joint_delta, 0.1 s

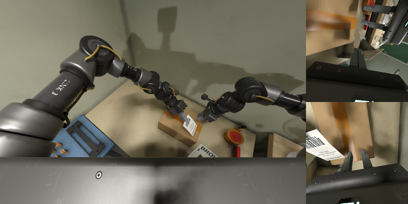R joints 64 60 -78 129 -73 -19 93, 400 -292 212, 14 24 -96, 86 -51 0, 26. L joints 92 -6 -126 90 -6 25 -19, 362 -180 255, -46 -62 -63, -37 -51 78, 0. Torso joints 899. Base. Head 0 56. Camera 121 -2 783, 56 0 -83, 0 -100 0

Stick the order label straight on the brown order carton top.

R499501500500501500498500 L500500500499500499501500 B500500500 E501500
